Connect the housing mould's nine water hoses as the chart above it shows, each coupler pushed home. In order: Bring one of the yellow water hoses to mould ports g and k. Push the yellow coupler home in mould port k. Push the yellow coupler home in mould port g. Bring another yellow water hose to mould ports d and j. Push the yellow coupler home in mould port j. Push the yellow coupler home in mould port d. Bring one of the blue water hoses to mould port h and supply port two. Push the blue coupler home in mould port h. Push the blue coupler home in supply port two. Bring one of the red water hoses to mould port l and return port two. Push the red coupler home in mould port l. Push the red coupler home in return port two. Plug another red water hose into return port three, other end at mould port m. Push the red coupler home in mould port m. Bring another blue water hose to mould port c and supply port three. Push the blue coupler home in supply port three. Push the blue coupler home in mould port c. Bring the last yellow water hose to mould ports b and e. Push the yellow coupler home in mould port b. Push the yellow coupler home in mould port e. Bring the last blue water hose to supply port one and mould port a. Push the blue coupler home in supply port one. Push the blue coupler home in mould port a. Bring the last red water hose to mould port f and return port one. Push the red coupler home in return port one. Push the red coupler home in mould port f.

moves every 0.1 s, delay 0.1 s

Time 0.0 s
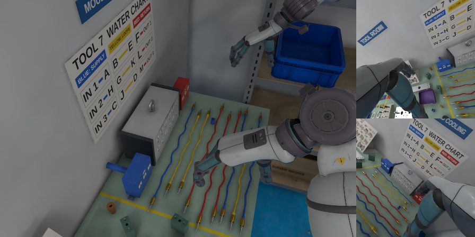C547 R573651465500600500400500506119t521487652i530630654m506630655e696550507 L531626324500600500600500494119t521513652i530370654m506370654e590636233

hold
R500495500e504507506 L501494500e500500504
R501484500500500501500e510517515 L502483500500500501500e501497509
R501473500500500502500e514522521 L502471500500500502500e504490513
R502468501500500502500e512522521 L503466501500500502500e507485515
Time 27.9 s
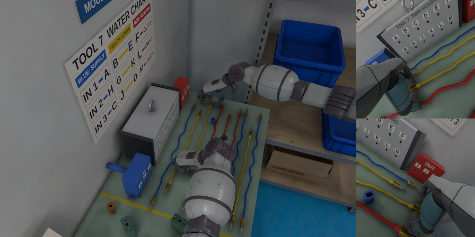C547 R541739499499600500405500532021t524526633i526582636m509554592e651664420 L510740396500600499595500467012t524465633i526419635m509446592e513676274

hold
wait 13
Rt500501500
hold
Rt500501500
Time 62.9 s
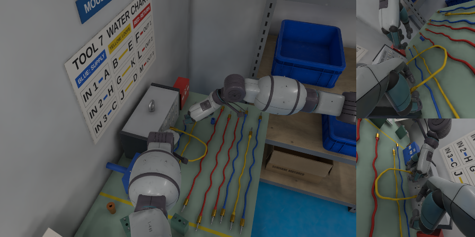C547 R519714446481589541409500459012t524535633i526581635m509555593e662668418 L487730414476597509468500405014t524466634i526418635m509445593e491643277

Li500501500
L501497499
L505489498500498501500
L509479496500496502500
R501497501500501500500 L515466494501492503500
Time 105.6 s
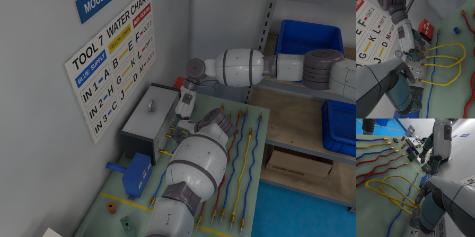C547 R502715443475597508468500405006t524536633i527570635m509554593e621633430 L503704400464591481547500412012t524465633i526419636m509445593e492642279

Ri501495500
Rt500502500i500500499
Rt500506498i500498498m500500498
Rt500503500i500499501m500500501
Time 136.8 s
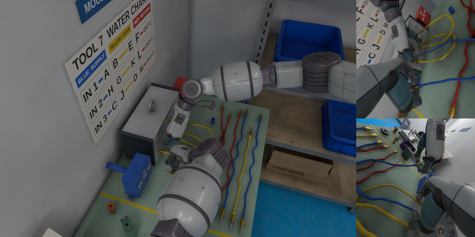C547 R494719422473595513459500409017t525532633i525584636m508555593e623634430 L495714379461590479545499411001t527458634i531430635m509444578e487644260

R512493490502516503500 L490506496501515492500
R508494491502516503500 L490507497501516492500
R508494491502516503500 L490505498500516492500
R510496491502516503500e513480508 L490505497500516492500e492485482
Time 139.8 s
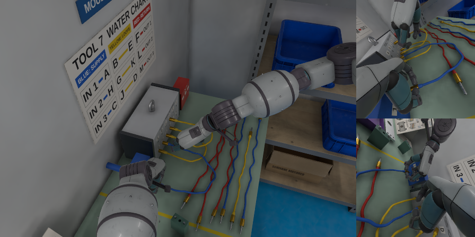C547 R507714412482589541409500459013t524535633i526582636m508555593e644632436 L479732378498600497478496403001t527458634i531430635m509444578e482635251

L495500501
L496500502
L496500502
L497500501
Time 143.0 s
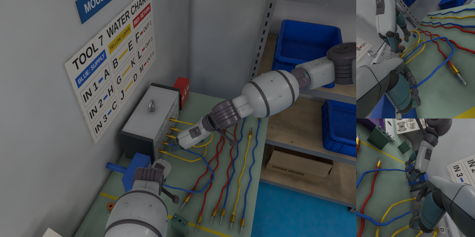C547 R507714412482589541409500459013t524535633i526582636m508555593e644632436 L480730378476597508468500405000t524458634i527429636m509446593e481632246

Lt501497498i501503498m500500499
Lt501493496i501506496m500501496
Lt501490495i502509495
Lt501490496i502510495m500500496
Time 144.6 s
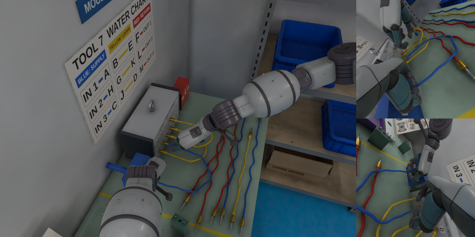C547 R508714412482589541409500459013t524535633i526582636m508555593e644632436 L474730381476597508467500406000t527456633i528432635m509444579e481631249

hold
R498502501
hold
L488500503t498488495i501511495
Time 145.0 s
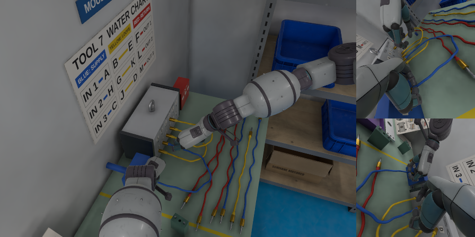C547 R508714412481589541409500459013t524535633i526582636m508555593e644632436 L474730381476597508467500406000t528456633i528432635m509444579e481631249

L491501502t499486494i502513493
L495501500
L500501498t499485493
L504502498t498486493
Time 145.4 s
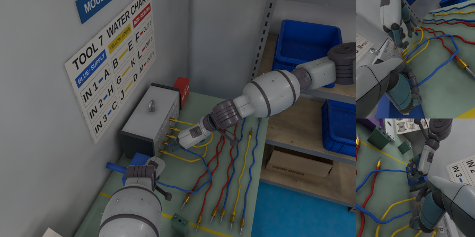C547 R507714412481589541409500459013t524535633i526582636m508555593e644632436 L474730381476597508467500405000t529456633i531432635m509444579e481631249

L505502498t497491495i497508494m500501503
Lt497501499i496497498m500502509
Lt498508501i496489500m500501509
Lt499510501i498487501m500500508
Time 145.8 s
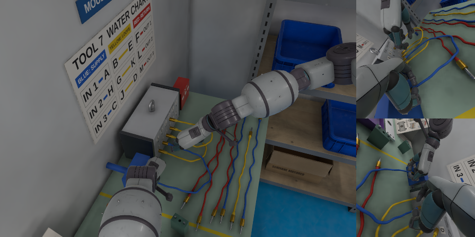C547 R507715412482589541409500459013t524535633i526582636m508555593e644632436 L475730380476597508468500405000t525456633i529431635m509445582e481632248

Lt499509501i497489501m499500507
Lt499504500i498495500
Lt500500499i499499500
Lt500499500i500501500
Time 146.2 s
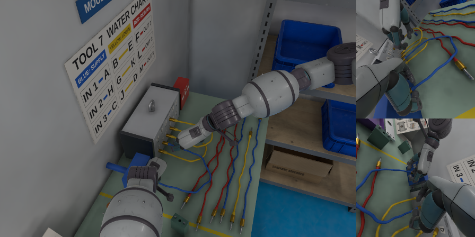C547 R507714412481589541409500459013t524535633i526582636m508555593e644632436 L475730380476597508468500405014t524466633i526418635m508446592e481632248

L501499499
R500498500 L502497499
R500494500 L504488498501498501500
R501488500 L508477497501495502500
R504482503500502500500 L515465493501491503500
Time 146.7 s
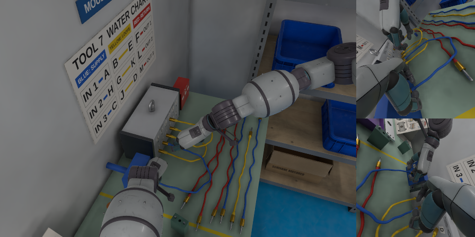C547 R507714412481589541409500459013t524535633i526582636m508555593e644631436 L476729380475597508468500405012t524465633i526419635m508446593e480631247

R510479506499504500500e510487505 L521461490500487503500
R521484512498507500500 L524468487500483503500
R531490519497510500500 L525479486500481501500
R537496525496511499500 L524489484500480500500e505514488
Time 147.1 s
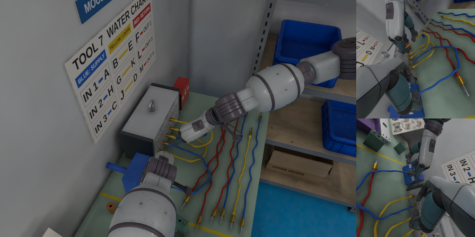C547 R513706415484590541406499465013t524535633i526582636m508555593e652627438 L485714375470595504488500401012t524465633i526419635m508446593e481632238

R537494528496512500500 L522490484500479499500e505513492
R536494529497512500500 L522490484500479500500e505513495
R538496528497512499500 L522493483500479499500e505514498
R538493528497512499500 L521493483500480500500
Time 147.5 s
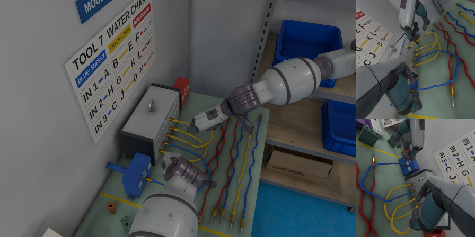C547 R526704425490592539402498479013t524535633i526582636m508555593e664625439 L492710369472596497514501401012t524465633i526419635m508446593e482636235

R539492527496513499500 L520492483499480500500
R539495525496513499500 L521493482499480499500
R538497526496512499500 L522493483499479499500
R537496526497512500500e531488496 L522493484499479499500
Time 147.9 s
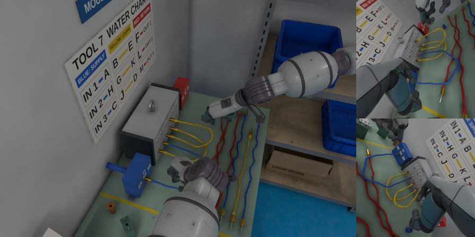C547 R542702436497594535400498497013t524535633i526582636m508555593e679621438 L501706362475596490541501409012t524465633i526419635m508446593e484641235

R537494526497512500500e531485496 L522493484498479499500
R536494526497512499500 L521492484498480500500e504510516
R533494525496511499500 L521493485499482500500e505510516
R526496520497509499500 L516495488499486500500
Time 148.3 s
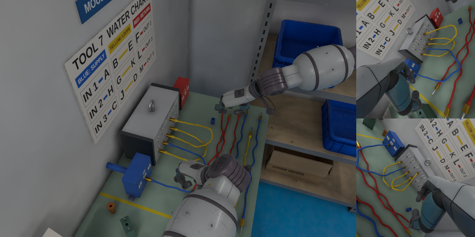C547 R559700448504595530401499516013t524535633i526582636m508555593e694615436 L511702354481597484568501427012t524465633i526419635m508446593e487647240

R518498513498506500500 L512498492498490499500
R508500506 L506500496
R502499503500501500500
hold
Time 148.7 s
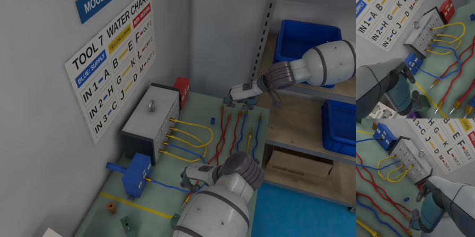C547 R566699452506596527403499523013t524535633i526582636m508555593e698614435 L515701351484597481576500435012t524465633i526419635m508446593e488650242

hold
hold
hold
hold
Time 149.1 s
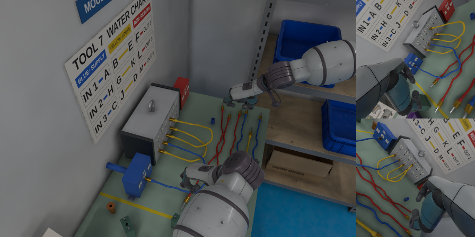C547 R566699453506596527403500523013t524535633i526582636m508555593e698613435 L515701351484597480576500435012t524465633i526419635m508446593e488650243

hold
R500500499
hold
R501500500
hold
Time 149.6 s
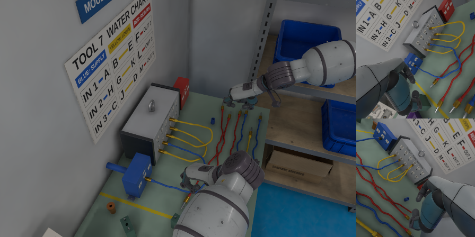C547 R566699452506596527403500523013t524535633i526582636m508555593e698613435 L515701351484597480576500435012t524465633i526419635m508446593e488649243

hold
hold
Re501509498
Re503514496
Re503518495
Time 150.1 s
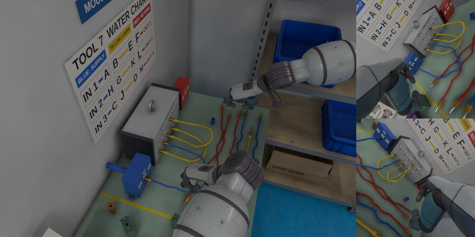C547 R566699453506596527403500523013t524535633i526582636m508555593e699614435 L515701351484597480576500435012t524465633i526419635m508446593e488650243

Re503515496
Re502516496
Re502516495
Re502516494
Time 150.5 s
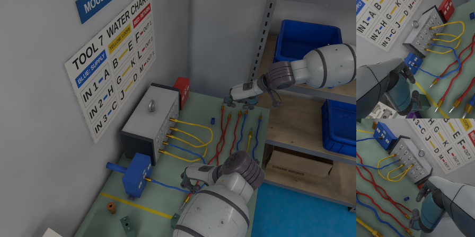C547 R566699453506596527403500523013t524535633i526582636m508555593e700621433 L515702351484597480576499435012t524465633i526419635m508446593e488650243

Re502517494
Re502519494
Re502519494
R499499500e501519493
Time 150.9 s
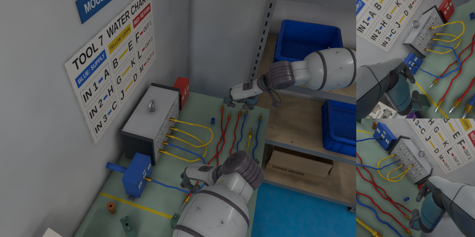C547 R566699452506596527403500523013t524535633i526582636m508555593e701628431 L515701351484597480576499435012t524465633i526419635m508446593e488650243

Re500521492
Re500522492
Re500523491
R500501500e500524490
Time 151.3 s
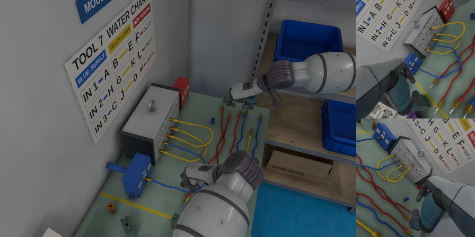C547 R566699452506596526403500523013t524535633i526582636m508555593e702636428 L515701351484597480576500435012t524465633i526419635m508446593e488649243

Re499525489
Re499528487
Re497529486
Re496529485
